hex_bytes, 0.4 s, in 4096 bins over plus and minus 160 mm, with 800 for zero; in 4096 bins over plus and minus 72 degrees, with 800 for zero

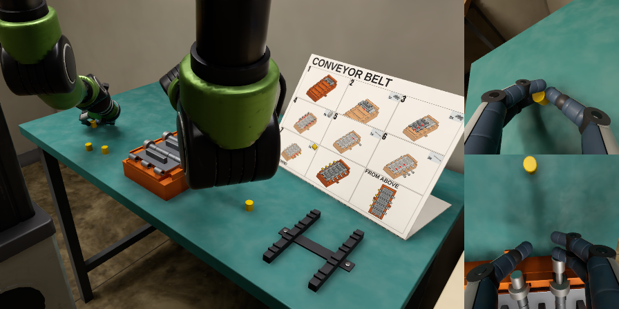R -42 470 756, 0 100 0, -66 0 -75, 24, tips 0 -21 146, 12 20 146, -12 20 147. L -438 516 1117, -54 57 62, 84 42 35, 4, tips 0 13 144, 12 -3 142, -12 -14 146. Base. Camera 1379, 0 50 87, 100 0 0

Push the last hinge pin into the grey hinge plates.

790813806800800800CF2800800800800800800800800800800800800800800800FFF800800800800800800800800800800800800
